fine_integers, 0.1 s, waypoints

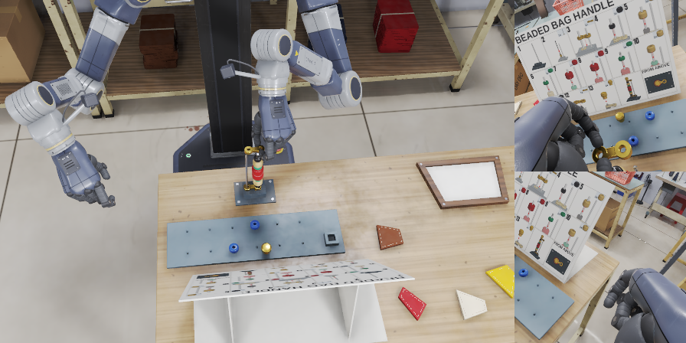R 528 -271 203, -9 33 -94, 97 26 0, 28, tips 16 17 107, 16 76 108, 6 44 74, -10 40 66, -22 39 59. L 454 57 199, 8 -25 -97, -96 -27 -1, 6, tips 19 -31 107, 19 -60 109, 6 -45 62, -10 -42 56, -22 -42 51. Base. Camera 1102 -10 1101, -55 5 -83, 9 100 0
52840,-27051,20339,-17290,-22598,-3085,2752,1608,1741,10652,1627,7629,10756,632,4358,7409,-988,3999,6577,-2159,3921,5941,45365,5694,19927,23638,-17996,3178,627,1867,-3109,10730,1893,-5952,10865,645,-4520,6233,-1038,-4231,5612,-2197,-4161,5116,0,0,0

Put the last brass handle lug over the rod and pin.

52853,-27058,20279,-17227,-22642,-3070,2825,1624,1728,10660,1596,7685,10734,634,4375,7373,-991,3990,6577,-2162,3922,5928,44655,5260,19250,23597,-17982,3118,0,1906,-4190,10150,2073,-4678,10138,649,-4447,6316,-1011,-4213,5617,-2143,-4124,5115,-33,-4,-1
